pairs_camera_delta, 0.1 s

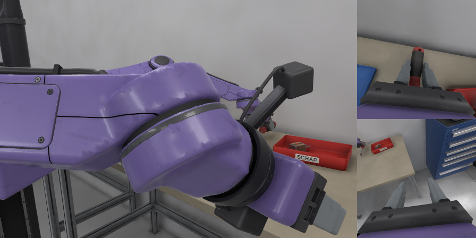R 137 95 324, 68 42 60, 58 19 -79, 58. L 358 28 1184, 55 47 69, 72 16 -68, 32. Base. Camera 381, -2 -97 -25

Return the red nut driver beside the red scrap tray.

R: position x=+0 y=+0 z=+0 rotation rx=+0.0 ry=+0.0 rz=+0.0 | L: position x=+0 y=+21 z=+5 rotation rx=+0.0 ry=+0.1 rz=+0.2 grip=-10 | base forward=+0 left=+0 turn_left=+0.0
